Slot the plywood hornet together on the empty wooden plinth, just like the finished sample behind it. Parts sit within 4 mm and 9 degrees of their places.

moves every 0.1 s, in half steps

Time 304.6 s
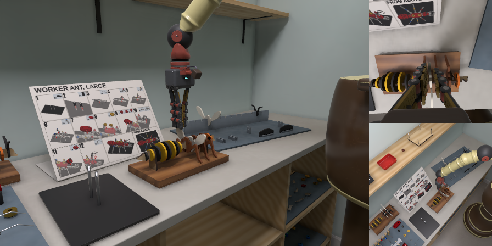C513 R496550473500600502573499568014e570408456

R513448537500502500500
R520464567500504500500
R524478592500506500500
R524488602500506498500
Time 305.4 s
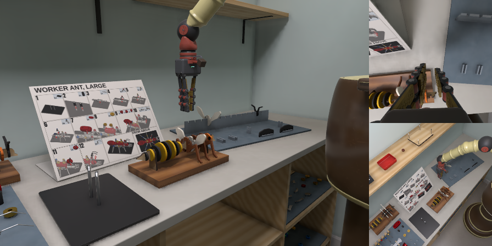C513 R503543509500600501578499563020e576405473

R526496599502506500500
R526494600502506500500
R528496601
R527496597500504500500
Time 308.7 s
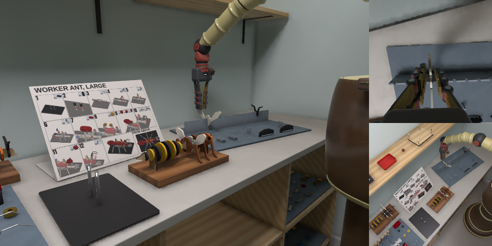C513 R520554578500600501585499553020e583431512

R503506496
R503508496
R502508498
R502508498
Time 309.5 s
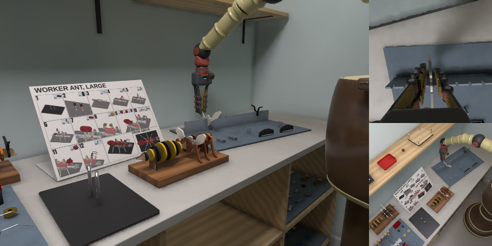C513 R520559578500600501585499553020e583434512

R504508499
R504506499
R504504499
hold
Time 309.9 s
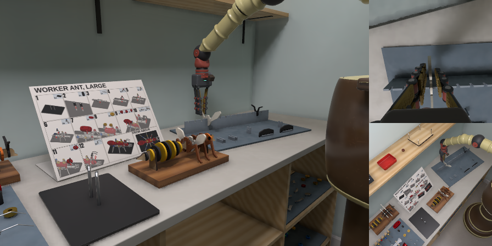C513 R520561578500600501585499553020e582436513

R503498496
hold
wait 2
R504496499500500500480
hold
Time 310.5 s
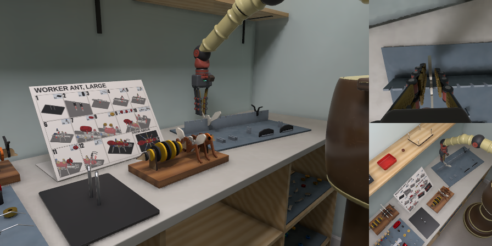C513 R520561578500600501585499553020e582436513

hold
R502496498
hold
hold
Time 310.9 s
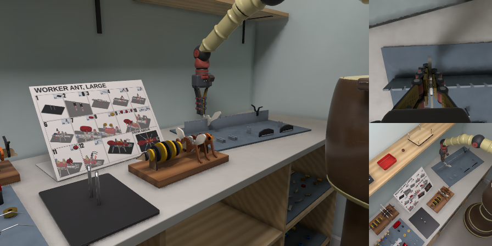C513 R520561578500600501585499553006e582436513

hold
hold
hold
hold
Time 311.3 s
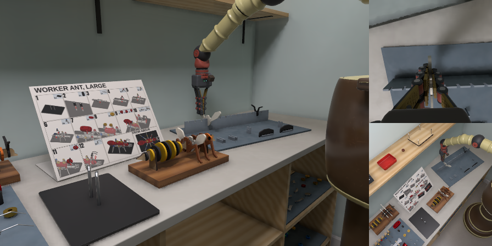C513 R520561578500600501585499553005e582436513

hold
hold
R502492498
R502486498
R504480499
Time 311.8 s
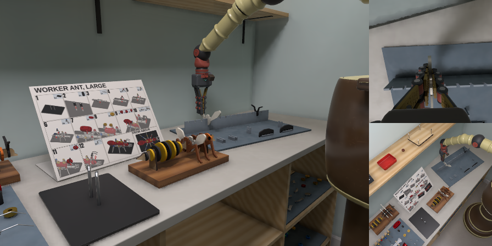C513 R520560578500600501585499553005e582435513

R504478499
R504474499
R502472498
R500468498
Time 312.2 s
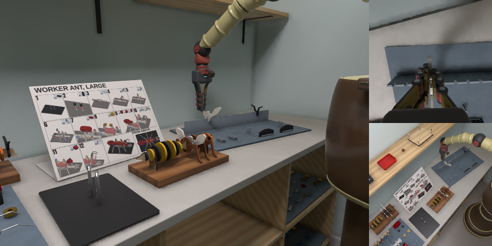C513 R520555578500600501585499553005e583432512

R500464498
R503450496
R504438491
R498444467
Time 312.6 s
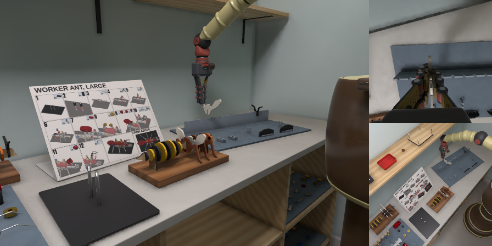C513 R520545577500600501585499553005e584426510

R491462437
R484480410
R481486395
R481488393
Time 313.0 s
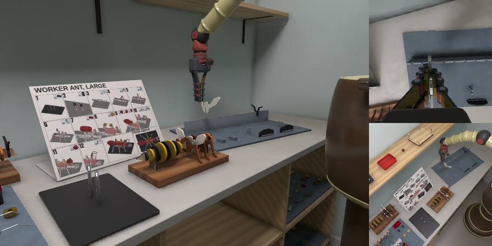C513 R516542558500600502585499553005e583416501

R481488397498498500500
R481490397
R481492395498498500500
R483492393500496500500
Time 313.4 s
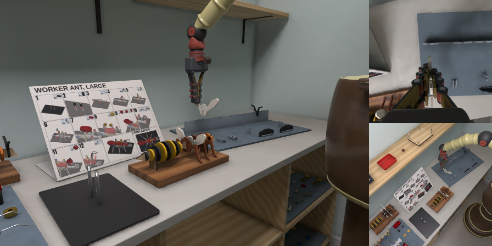C513 R511541537500600502584499555005e581409490

R485490395500494502500
R487490394498494502500
R485492393498494500500
R485494393498492500500
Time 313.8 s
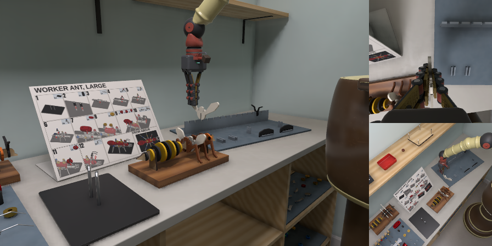C513 R508540515500600502581499558005e580403478

R486498392498490500500
R487496396498490500500
R489494398498490500500
R490492402498490500500
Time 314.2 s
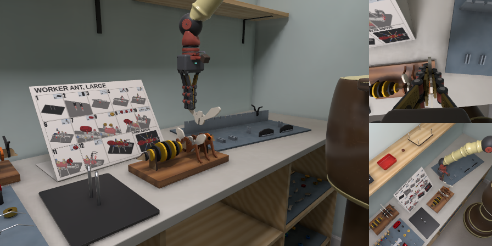C513 R505540493500600502577499564005e579400467

R489492406498490502500
R491498429500492502500
R494508454
R499518475498498500500
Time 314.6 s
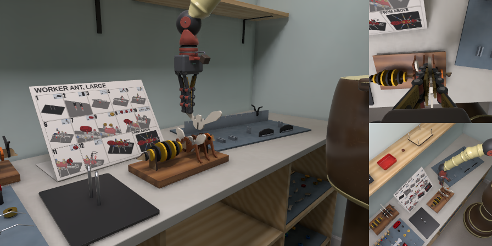C513 R503541480500600502574499568005e577399459

R500522488498498500500
R501520494
R501514496
R501510496
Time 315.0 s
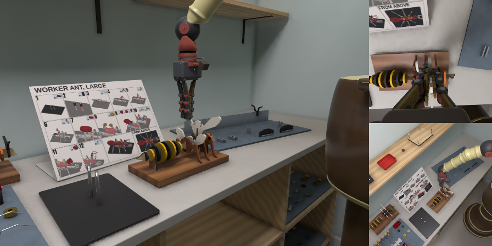C513 R502545479500600501573499568005e575402459

R502508498
R502506500
R502502500
hold
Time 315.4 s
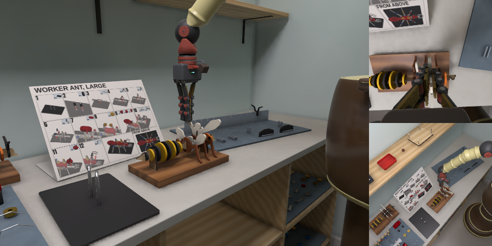C513 R502547479500600501573499568005e574403460

hold
hold
R504496499498500500500
R504496501496500497500
R504498501496500497500
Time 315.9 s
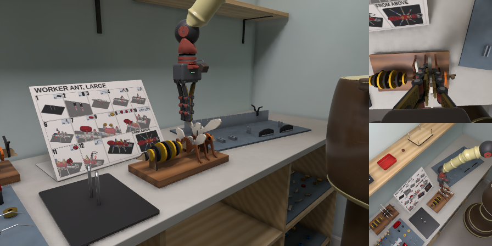C513 R502547479501600499573500568005e574403460

R502498500497498495500
R502496500497500495500
R502496500496500497500
R502496498496500499500
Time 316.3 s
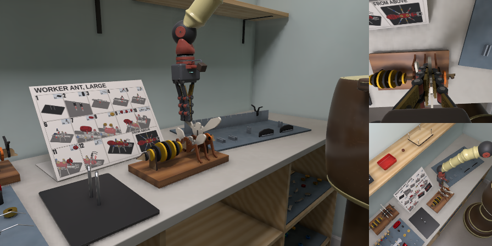C513 R502547480504600497573499568005e573405461

hold
hold
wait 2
R502498500
hold
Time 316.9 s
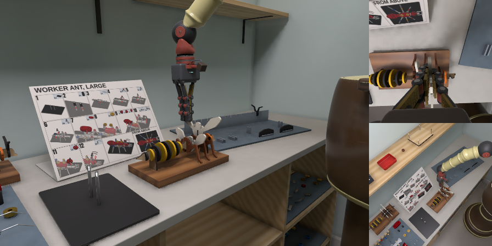C513 R502547479504600496573500568005e573405462

R502500500
R502502500
R502504500
R502506498
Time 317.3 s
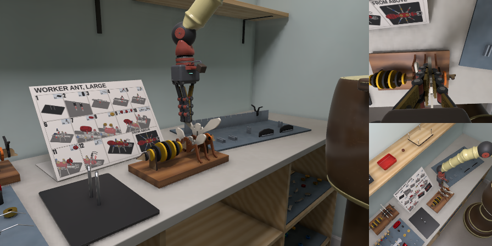C513 R502548480504600496573500568005e572406462

R502506498
R502506498
R502506498
R504506499
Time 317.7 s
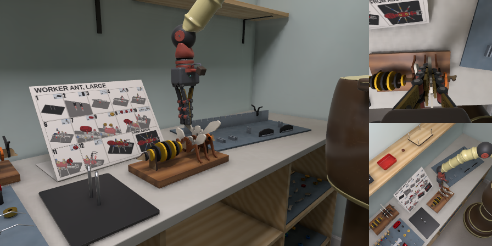C513 R501551480504600496573500568005e571407462

R504504499
R502504500
R502504500
R502504500
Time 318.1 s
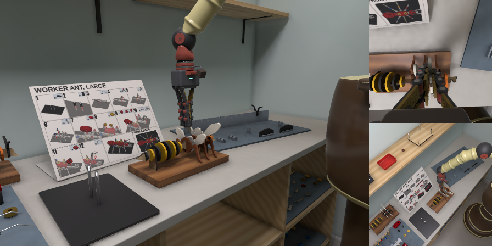C513 R502552480504600496573500569005e571408462

R502504498
R504504499
R504504499
R502504498
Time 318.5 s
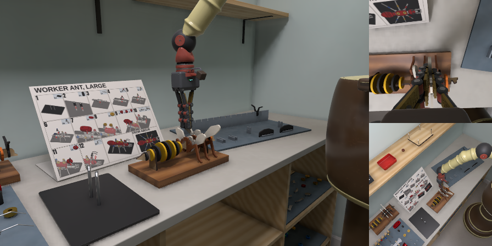C513 R502554480504600496573500568005e570409462

R502506498
R503506496
R505506497
R505504497
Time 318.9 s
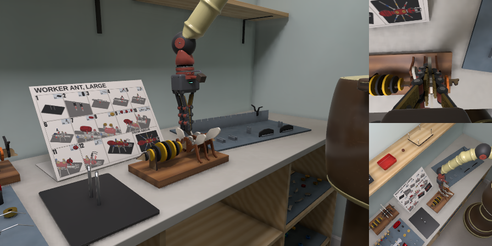C513 R502556480504600496573500568005e569411462

R504506499
R502506498
hold
hold
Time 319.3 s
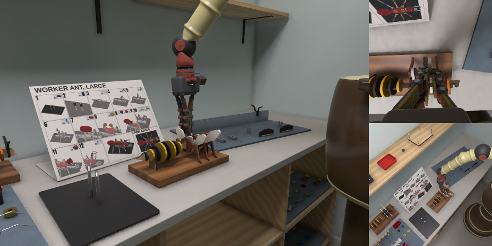C513 R502558480504600496573500569005e569412463

hold
R504496499502500500514
R504498499500500500509
R502498498500500500500
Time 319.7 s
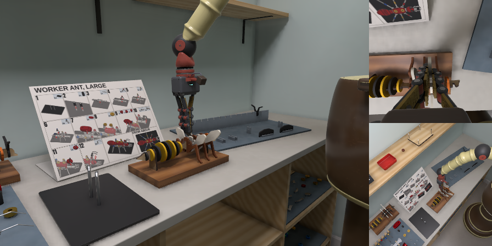C513 R502558479504600497573500568005e569412462

Re502518498
hold
hold
R504494499
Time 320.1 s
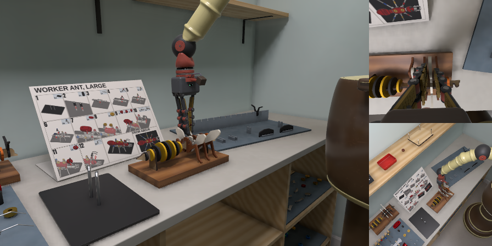C513 R502558479504600497573499568015e569412462

hold
hold
hold
R502484500
R502470500
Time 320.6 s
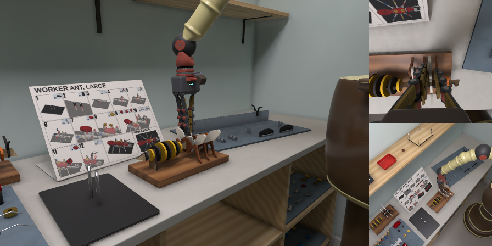C513 R502556480504600497573499568015e570412462

R502454500
R504444499
R502434502
R507432507500500500505
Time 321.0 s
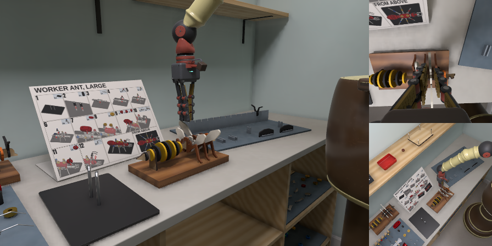C513 R502545480503600497573500568015e573405461

R519438520
R532448536500502500500
R548472558
R562494573500504500500
